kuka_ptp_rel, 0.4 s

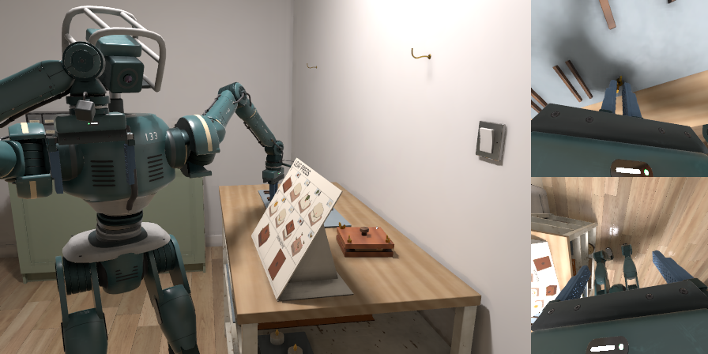R joints 107 32 -70 100 -69 115 -105, 397 -125 334, 0 0 -100, 0 -100 0, 110. L joints 53 141 -133 80 -29 44 -69, -203 645 39, 0 0 -100, 55 -84 0, 12. Torso joints 367. Base. Camera 1178 -251 516, -83 51 -23, 53 85 0

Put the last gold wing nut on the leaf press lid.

L: PTP_REL {A1 0.82, A2 -0.46, A3 -0.74, A4 -0.30, A5 -0.12, A6 -0.53, A7 0.02}
